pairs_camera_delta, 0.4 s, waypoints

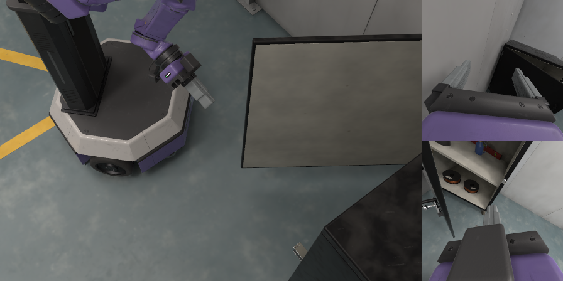R -9 -95 1306, 66 75 10, -42 48 -77, 0. L 276 -766 1314, 84 51 -16, -53 74 -42, 94. Camera 1959, -2 -41 -91

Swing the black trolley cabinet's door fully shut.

R: position x=+61 y=-109 z=+6 rotation rx=+20.8 ry=+8.4 rz=+5.1 | L: position x=+0 y=+0 z=+0
